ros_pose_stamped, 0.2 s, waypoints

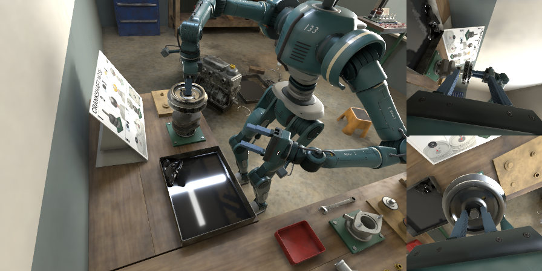R 531 -10 238, -1 1 -100, -20 -98 0, 30. L 415 266 222, 73 -68 0, -3 -2 100, 66. Base. Camera 766 667 699, -31 -64 -70, -93 34 11
right_pose: {position: {x: 0.5312, y: -0.0101, z: 0.2384}, orientation: {x: -0.995, y: 0.099, z: 0.004, w: 0.002}}
right_gripper: {position: 0.0298}
left_pose: {position: {x: 0.4147, y: 0.2663, z: 0.2222}, orientation: {x: 0.653, y: 0.270, z: 0.293, w: 0.644}}
left_gripper: {position: 0.0660}
base: {forward: 0.0000, left: 0.0000, turn_left: 0.000}

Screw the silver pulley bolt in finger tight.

right_pose: {position: {x: 0.5312, y: -0.0102, z: 0.2387}, orientation: {x: -0.997, y: -0.081, z: -0.001, w: 0.001}}
left_pose: {position: {x: 0.4147, y: 0.2663, z: 0.2223}, orientation: {x: 0.653, y: 0.270, z: 0.293, w: 0.644}}
